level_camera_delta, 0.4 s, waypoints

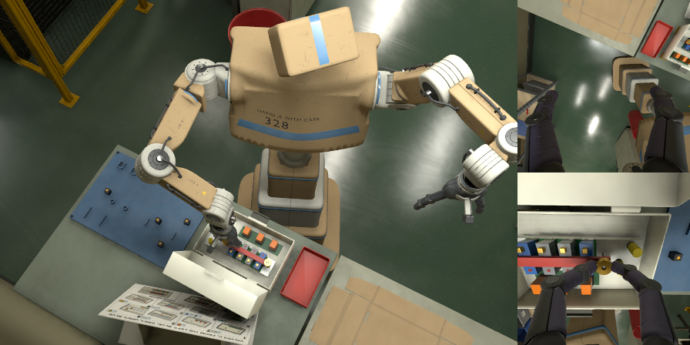R -129 1609 521, 0 100 0, -87 0 49, 16, tips 0 -16 145, 0 16 146. L 448 1201 471, 0 100 0, -100 0 8, 126, tips 0 75 146, 0 -74 147. Base. Camera 1718, -1 90 43, 100 1 0

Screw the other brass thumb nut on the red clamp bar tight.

R500499500500598500486t500528484i500459474 L500500500500500500500
